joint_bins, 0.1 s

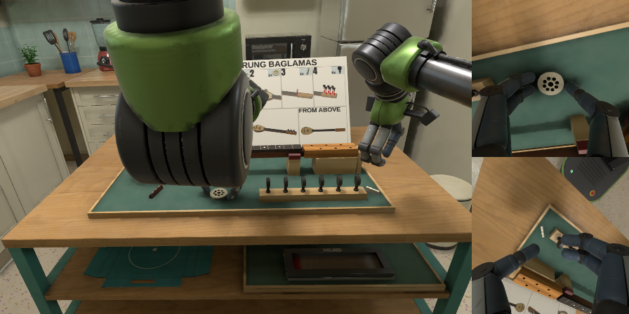R joints -25 0 99 -38 -86 -110, 476 -108 991, 0 0 -100, -69 73 0, 30, tips 0 -24 130, 12 23 131, -12 23 131. L joints -6 3 82 -40 -80 -94, 498 245 911, 0 0 -100, 28 96 0, 47, tips 0 32 146, 12 -32 147, -12 -32 147. Torso joints 829. Base. Camera -102 162 1289, 90 6 -44, 4 -100 -5

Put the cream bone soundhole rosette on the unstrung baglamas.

128 128 128 128 128 128 59 128 128 128 128 128 128 128 128 128 128 128 127 128 129 128 81 128 123 127 128 132 127 128 132 127 128 128 128 128
